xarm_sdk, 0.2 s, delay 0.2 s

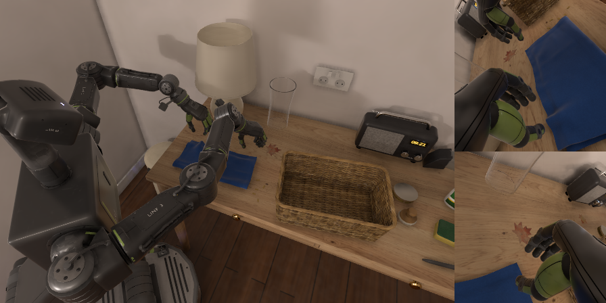R 604 174 92, 0 -1 -100, 100 7 0, 38, tips 15 20 124, 21 73 125, 4 74 125, -13 73 122, -28 76 109. L 439 324 90, 1 -3 -100, -78 62 -2, 37, tips 14 -21 125, 21 -73 125, 4 -73 125, -13 -73 122, -28 -75 109. Camera 263 -506 863, 23 64 -73, 93 -36 -3
right.set_servo_cartesian([603.7, 173.7, 91.9, 180.0, 0.4, 93.9])
right.set_gripper_position(338)
right.move_thumb(15.0, 20.2, 124.1)
right.move_index(21.1, 73.3, 125.2)
right.move_middle(3.8, 73.5, 124.8)
right.move_ring(-12.7, 73.4, 121.5)
right.move_little(-27.8, 75.8, 108.9)
left.set_servo_cartesian([439.1, 324.0, 89.8, -178.7, -1.0, -128.4])
left.set_gripper_position(325)
left.move_thumb(14.4, -21.0, 124.7)
left.move_index(21.1, -72.8, 125.3)
left.move_middle(4.2, -72.8, 125.1)
left.move_ring(-12.5, -72.8, 121.6)
left.move_little(-28.0, -75.2, 109.3)

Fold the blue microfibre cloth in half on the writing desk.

right.set_servo_cartesian([603.6, 173.4, 119.7, 180.0, 0.3, 94.0])
right.set_gripper_position(337)
right.move_thumb(15.2, 19.9, 123.6)
right.move_index(21.0, 73.4, 125.1)
right.move_middle(3.8, 73.7, 124.8)
right.move_ring(-12.6, 73.0, 121.4)
right.move_little(-27.3, 76.3, 108.7)
left.set_servo_cartesian([439.2, 324.1, 118.8, -178.7, -1.0, -128.4])
left.set_gripper_position(334)
left.move_thumb(14.5, -20.5, 124.7)
left.move_index(21.0, -72.9, 125.2)
left.move_middle(4.2, -73.0, 125.0)
left.move_ring(-12.5, -73.7, 121.6)
left.move_little(-28.0, -75.9, 109.3)
